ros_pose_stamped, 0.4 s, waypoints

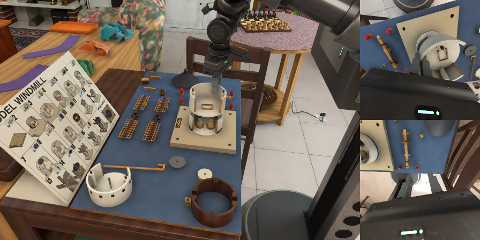R 430 -243 231, 0 0 -100, 26 -96 0, 40. L 444 -22 167, 0 0 -100, 43 90 0, 5. Base. Camera 432 808 661, 13 -78 -61, -99 -17 1
right_pose: {position: {x: 0.4295, y: -0.2430, z: 0.2309}, orientation: {x: -0.991, y: -0.133, z: -0.002, w: 0.002}}
right_gripper: {position: 0.0396}
left_pose: {position: {x: 0.4443, y: -0.0224, z: 0.1671}, orientation: {x: -0.222, y: -0.975, z: 0.000, w: 0.001}}
left_gripper: {position: 0.0046}
base: {forward: 0.0000, left: 0.0000, turn_left: 0.000}

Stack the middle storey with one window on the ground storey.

right_pose: {position: {x: 0.4297, y: -0.2423, z: 0.2311}, orientation: {x: -0.991, y: -0.133, z: -0.002, w: 0.001}}
left_pose: {position: {x: 0.4408, y: -0.0328, z: 0.1510}, orientation: {x: -0.252, y: -0.968, z: 0.000, w: 0.001}}
left_gripper: {position: 0.0002}
